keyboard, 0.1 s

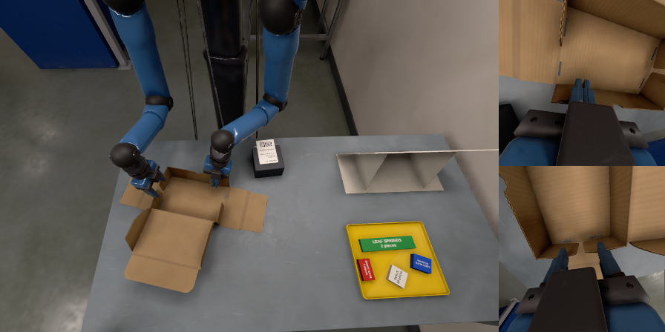R -331 805 327, 10 99 -3, -18 -1 -98, 57. L -120 826 351, -20 95 -25, -97 -15 18, 4. Base. Camera 894, 1 89 46, 100 -2 0

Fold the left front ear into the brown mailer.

R> z2 L> z3
